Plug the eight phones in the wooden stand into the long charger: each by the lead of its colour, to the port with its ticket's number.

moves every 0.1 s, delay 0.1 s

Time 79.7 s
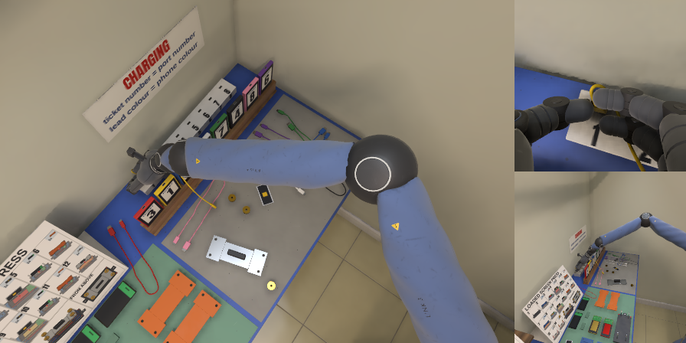C569 R408752345443581513539513591002t500481660i515502658m485510659e552633301

R504505502
R504505502500500498500
R504505502
hold
hold
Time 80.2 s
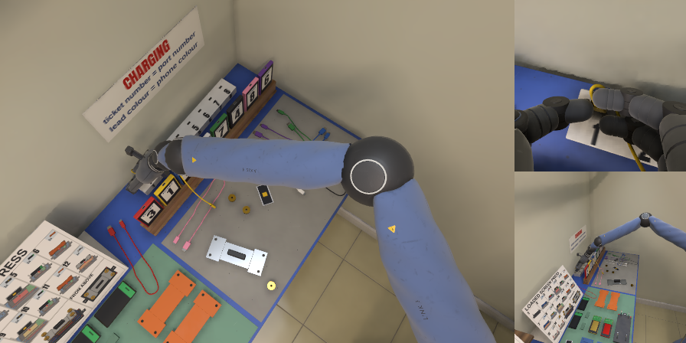C569 R408752345444582512539514591002t500481660i515502657m485510659e551633300

hold
R502503500t500508496m500499500
R501500498t500506496i500502501m500502500
Rt500499498i500512503m500509501
R502499499t500492500i500522503m500515501
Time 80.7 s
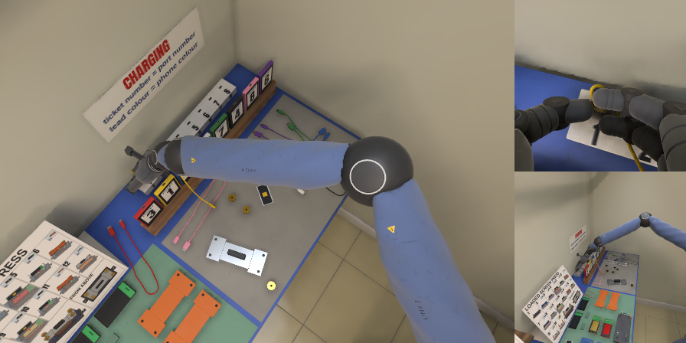C569 R407752344445582512539513591002t500482660i515503657m485511659e550632300

R504496499500500499500t500490499i500520502m500514501
R505491499499500499500i500519501
R508484498499500498500i500514501e501499500
R510481497498500497500t500499500i500511501
R511479497498499497500i500504500
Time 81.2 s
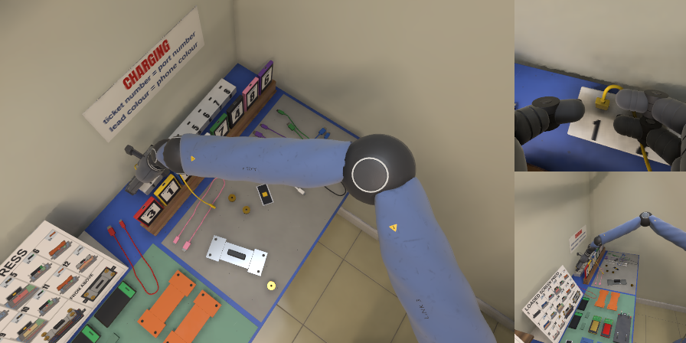C569 R410749344447584511540514591033t500472658i515529660m485526660e553629300

R511480497498499496500i500497500
R509483497498500497500i500495500
R506488498498500498500
R504494499
Ri500499500
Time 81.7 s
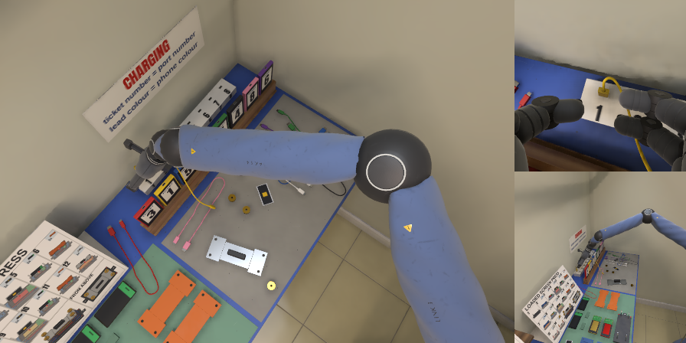C569 R413741343450587507540515591032t500472659i515527660m485526660e554624298

hold
hold
hold
hold
hold
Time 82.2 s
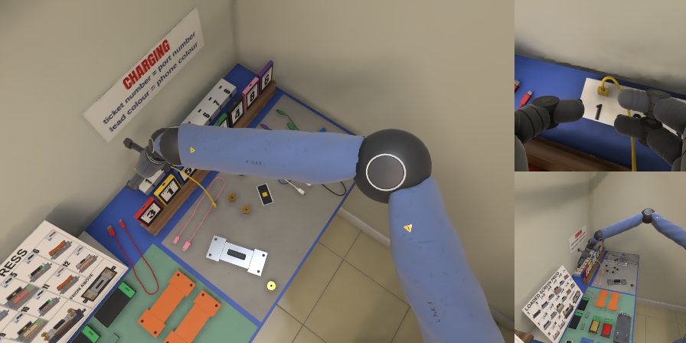C569 R414741343451587507540515591032t500472659i515527660m485526660e554624298

R502497499
hold
hold
hold
hold
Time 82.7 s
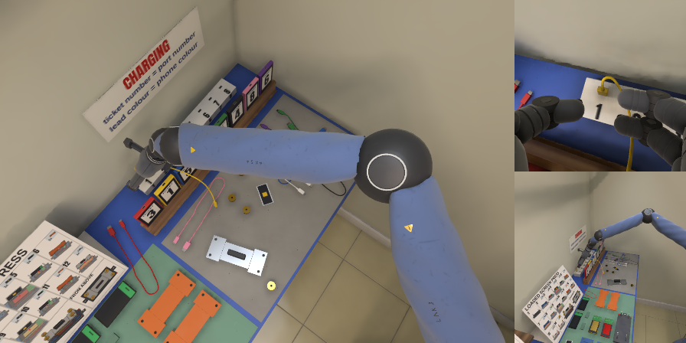C569 R414741343451587507540515591032t500472659i515527660m485526660e554624298

hold
hold
hold
hold
hold
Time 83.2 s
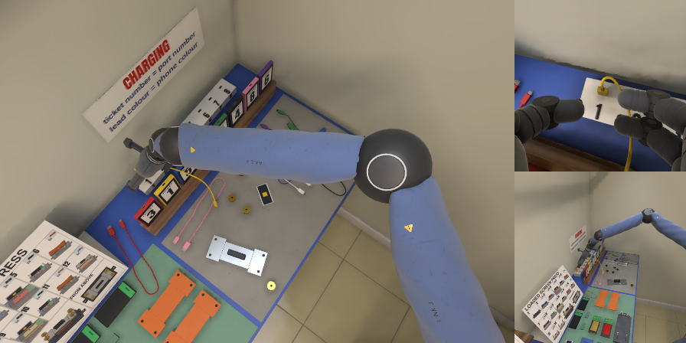C569 R414741343451587507540515591032t500472659i515527660m485526660e554624298

R505489498501500499500t500503500i500497500m500497500
R509478497502500497500t500505500i500495500m500495500
R515461494503501495500m500495500
R519448493504501493500t500503500i500496500
R522440493504501492500t500499500i500499500m500499500
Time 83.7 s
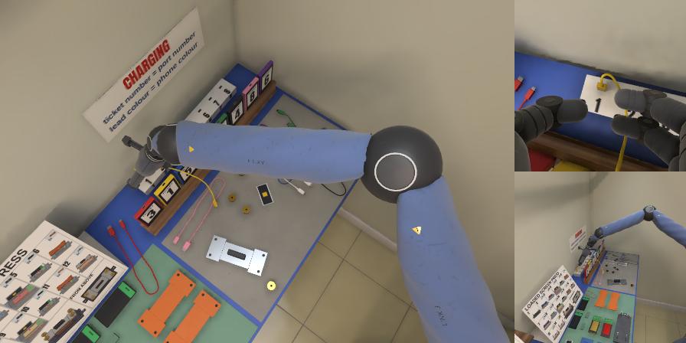C569 R418731342455589510541510591023t500477659i515522660m485522660e557611294

R523439493504502491500t500501498i500498499m500498499e497459476
R523440494504502491500t500499500i500499500m500499500e495461474
R525442494504502490500t500502499i500498499m500498499e496462472
R533452491503501491500t500500501i500500501m500500501e503467477
R541465488501501492500t500502500i500499500m500498500
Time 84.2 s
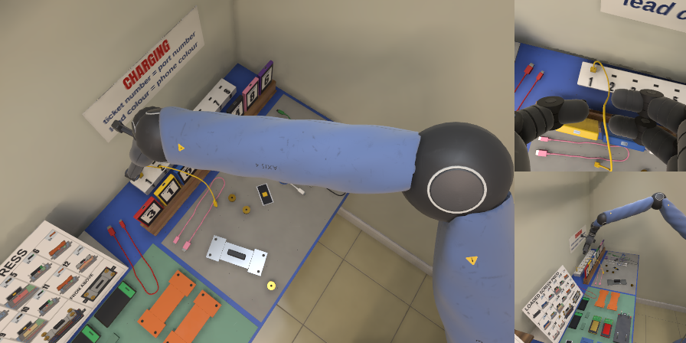C569 R431700339468593518544497590020t500477658i515520659m485520659e562588281

R551481487499501494500t500501501i500500501m500501501
R558494485497501494500
R561500485496501494500m500501500
R561501485496502495500
R562501484496501495500
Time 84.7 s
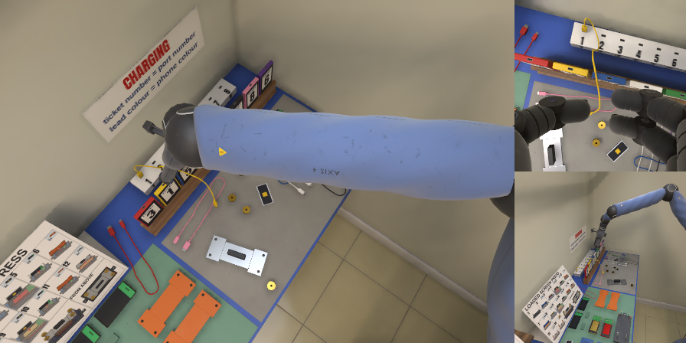C569 R460694332478596516545495589019t500478659i515520660m485520660e584578279

R562502484496501494500
R562503485496501494500
R560506488496502495500
R558515496496502495500
R555524504496502495500
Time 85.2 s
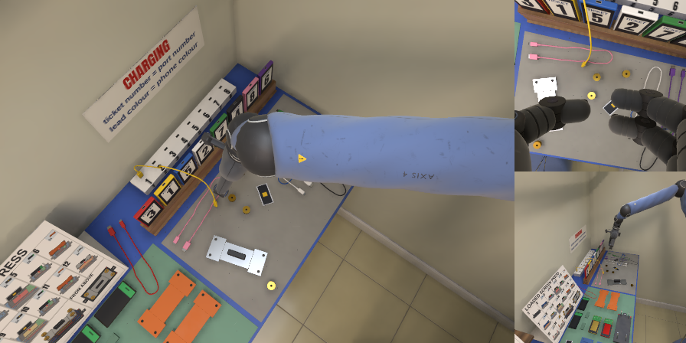C569 R492697325485598511547497588019t500478659i515520660m485520660e606574277

R552531511496502495500e519512511
R550532515496503495500
R550533517497503495500
R550533517497503496500
R551533516497503496500
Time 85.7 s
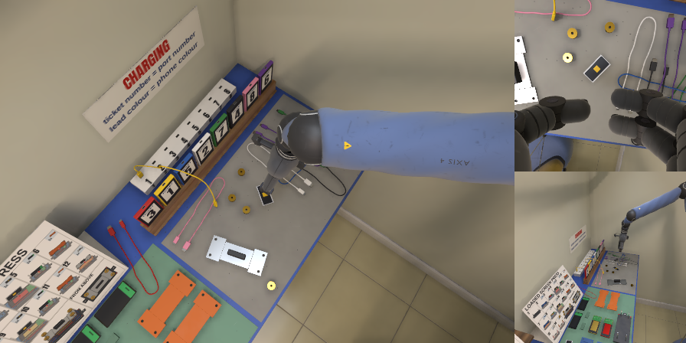C569 R519715332493600505551500586019t500478659i515520660m485520660e617579281

R550533516498503496500
R547536515498503496500
R541540513498502496500
R528545508499501497500e497525520
R516547504500501498500
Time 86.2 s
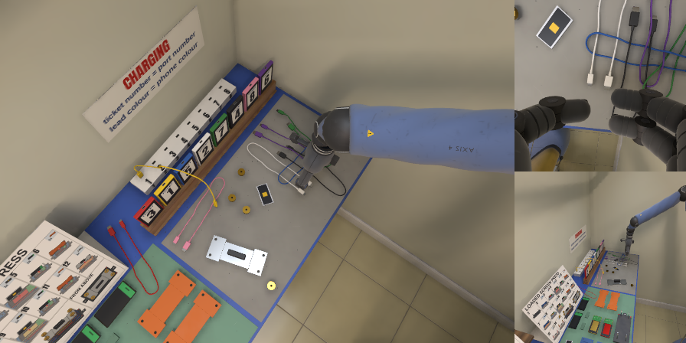C569 R543736340499600500555501584019t500478659i515520660m485520660e621587287

R506538500
R502525499
R501511498
hold
hold
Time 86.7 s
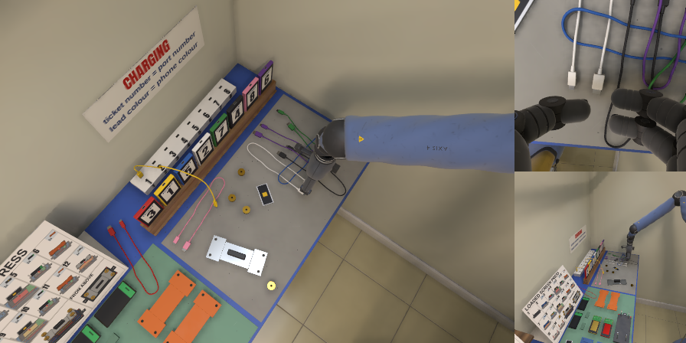C569 R546751341500600500556500583019t500478659i515520660m485520660e619593292

hold
hold
hold
R499499499
R499500500
hold
